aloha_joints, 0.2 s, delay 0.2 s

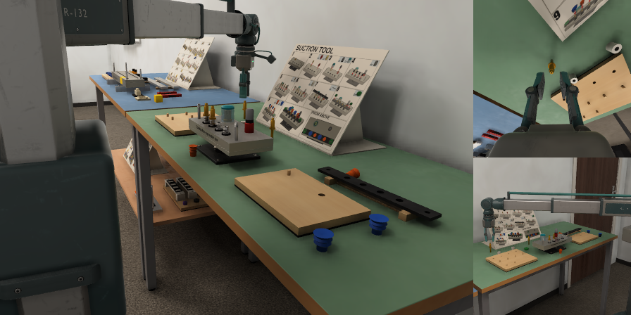R joints 43 90 266 266 0 -89 82, 775 -678 895, 0 0 -100, -82 57 0, 28. Torso joints 638. Base. Camera -490 -168 1109, 89 -34 -32, -35 -94 2
[0.752, 1.565, 0.266, 0.266, 0.000, -1.561, 1.427, 0.29, 0.638, 0.000, 0.000, 0.000]

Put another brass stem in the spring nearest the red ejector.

[0.754, 1.537, 0.266, 0.266, 0.000, -1.534, 1.425, 0.29, 0.638, 0.000, 0.000, 0.000]
